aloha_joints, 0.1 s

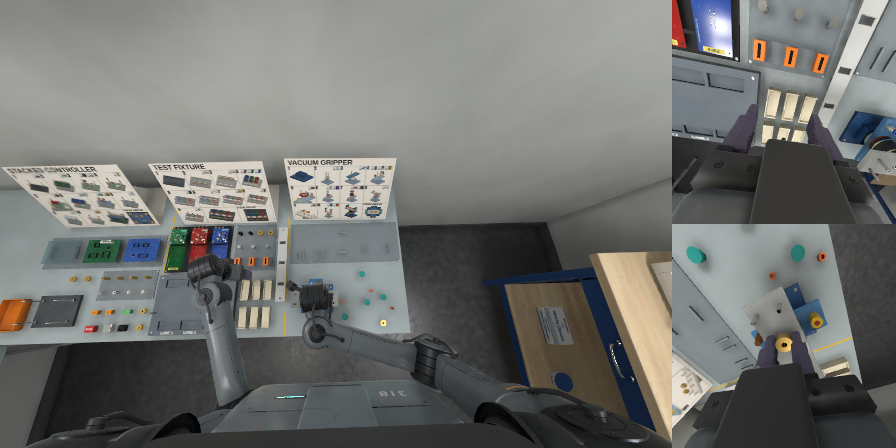R joints 2 2 -74 92 68 -92 112, 213 55 146, 0 0 -100, -96 27 0, 23. L joints -18 -7 21 110 -1 -91 -21, 299 349 155, 0 0 -100, 0 -100 0, 71. Torso joints 726. Base. Camera 212 -2 980, 31 -1 -95, -3 -100 0
[-0.316, -0.129, 0.366, 1.928, -0.013, -1.586, -0.374, 0.75, 0.028, 0.031, -1.299, 1.607, 1.188, -1.609, 1.958, 0.24, 0.726, 0.000, 0.000, 0.000]

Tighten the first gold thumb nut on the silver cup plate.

[-0.317, -0.129, 0.367, 1.928, -0.013, -1.586, -0.374, 0.75, 0.030, 0.027, -1.304, 1.602, 1.212, -1.609, 2.326, 0.12, 0.726, 0.000, 0.000, 0.000]
